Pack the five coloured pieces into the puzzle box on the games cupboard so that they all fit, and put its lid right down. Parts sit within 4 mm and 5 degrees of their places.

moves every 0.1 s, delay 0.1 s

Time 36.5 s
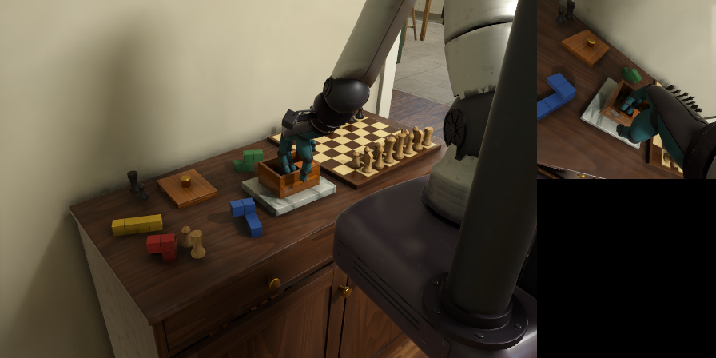C531 R515619451500600499443501582029t515525624i523568625m506569625r490540566l479539560e564485412

R501488498500499501500
R500488498500494500500
R499488498500488500500m500499500
R498489497500482500500m501499500
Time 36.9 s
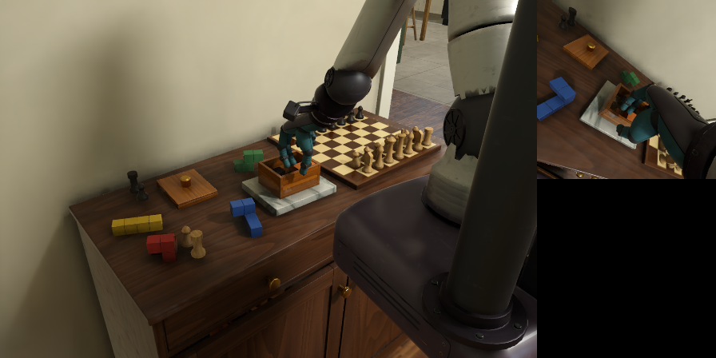C531 R514615451500600499440501580029t515525624i523568625m506570625r490540566l479539560e565482408

R497490496500479501500i500501500m501500500
R495492495500477501500
R494494494500476501500t500499500
R493496493500476500500
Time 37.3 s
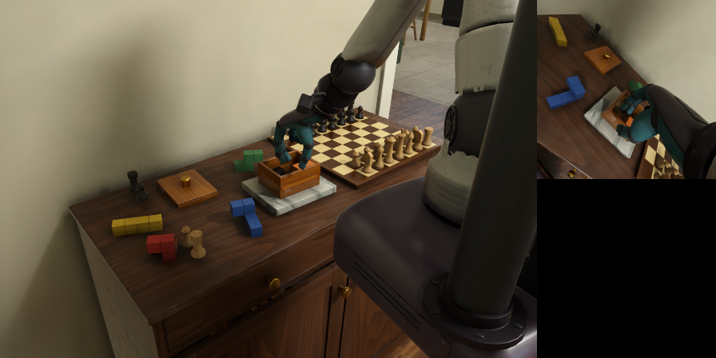C531 R513612450500600500422500563029t515525624i524569625m507569625r490540566l479539560e576483408

R492498493500476500500
R491499493500476500500
R491501492500476501500i500501500m500501500
R491501492500476501500
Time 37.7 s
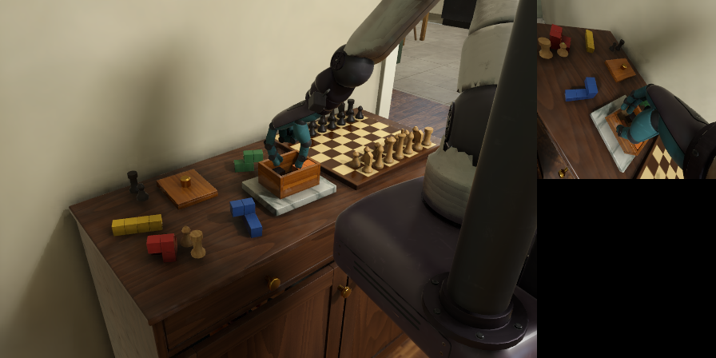C531 R510611447501600500408501538030t514524624i524569625m507569625r490540566l479539560e587488413

R490501492500476501500t501499500
R490500493500476501500
R490500493500476500500t500499500
R491500493500476500500
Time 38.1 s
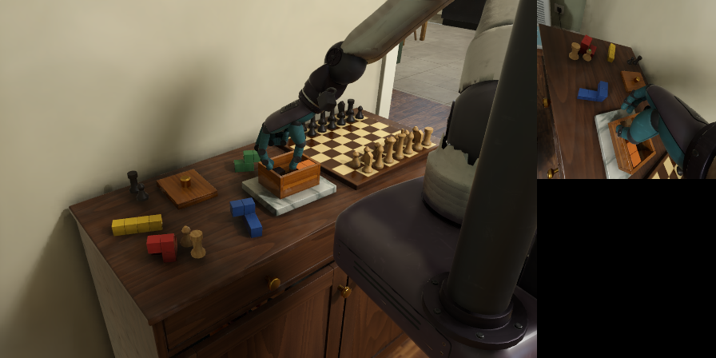C531 R506611445500600500401500511032t515523624i524570625m507570625r490540566l479539560e595497419

R490500493500476500500i500501500e501532526
R490500493500476501500e498533526
R490500493500476501500t500499500m500501500
R491501492500476500500
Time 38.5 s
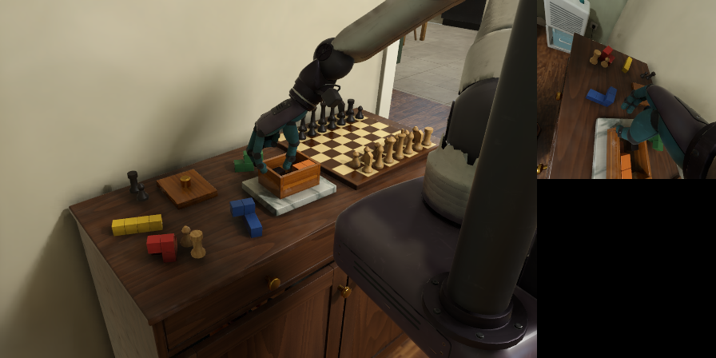C531 R503611443500600500402500482032t515523624i524571625m507570625r490540566l479539560e599505425

R491500492500476500500
R491501492500476500500
R491500492500476500500
R491501492500476500500
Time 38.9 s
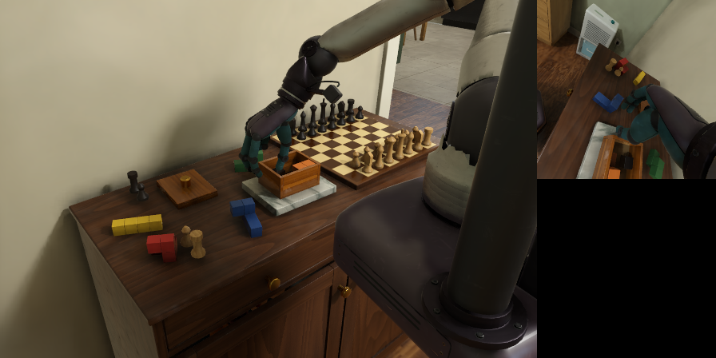C531 R499611441500600500411500455034t515522624i524571625m507571625r490540566l479539560e598513431

R490501492500476500500t500499500i500501500m500501500
R490501492500476500500
R490501492500476500500
R490500493500476500500
